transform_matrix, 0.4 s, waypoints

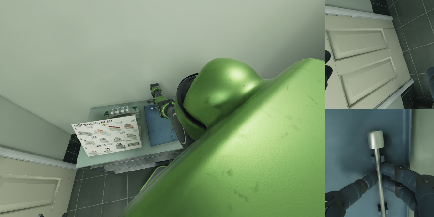R 522 -530 23, 12 -10 -99, 76 -63 16, 2, tips 0 -10 144, 12 9 146, -12 9 146. L 427 421 110, 68 18 -71, -68 -18 -71, 126, tips 0 75 145, 12 -74 147, -12 -74 147. Base. Head -52 55. Camera 78 -58 919, 35 -45 -82, -79 -61 0
right matrix: 0.635 0.762 0.124 0.522 0.772 -0.627 -0.101 -0.530 0.001 0.159 -0.987 0.023; gripper: 0.002; thumb: 0.000 -0.010 0.144; index: 0.012 0.009 0.146; middle: -0.012 0.009 0.146
left matrix: 0.259 -0.682 0.684 0.427 -0.966 -0.183 0.184 0.421 0.000 -0.708 -0.706 0.110; gripper: 0.126; thumb: 0.000 0.075 0.145; index: 0.012 -0.074 0.147; middle: -0.012 -0.074 0.147
base: 0.000 0.000 0.000
head: -0.909 0.959

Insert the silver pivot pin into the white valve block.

right matrix: 0.637 0.761 0.123 0.522 0.771 -0.629 -0.101 -0.530 0.001 0.159 -0.987 0.025; gripper: 0.000; thumb: 0.000 0.001 0.139; index: 0.012 0.000 0.142; middle: -0.012 -0.001 0.142
left matrix: 0.260 -0.682 0.684 0.427 -0.966 -0.184 0.183 0.421 0.000 -0.708 -0.706 0.110
head: -0.907 0.959
